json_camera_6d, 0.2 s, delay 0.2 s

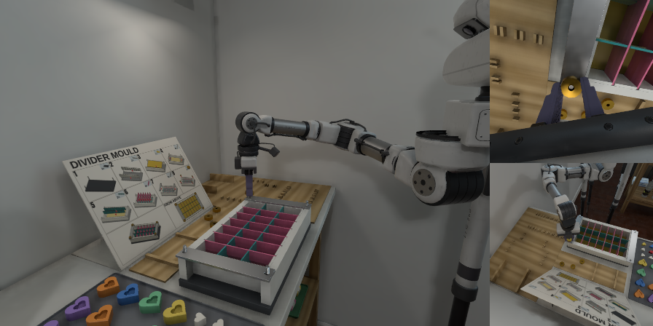R 15 91 882, 3 97 24, 0 24 -97, 27. Base. Camera 397, -3 -97 -24
{"arm": {"position": [0.015, 0.091, 0.882], "rotation": [1.000, -0.024, -0.008, -0.002, 0.236, -0.972], "gripper": 0.027}, "base": [0.000, 0.000, 0.000]}

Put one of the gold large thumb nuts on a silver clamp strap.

{"arm": {"position": [0.014, 0.092, 0.882], "rotation": [1.000, -0.022, -0.007, -0.002, 0.235, -0.972], "gripper": 0.042}, "base": [0.000, 0.000, 0.000]}
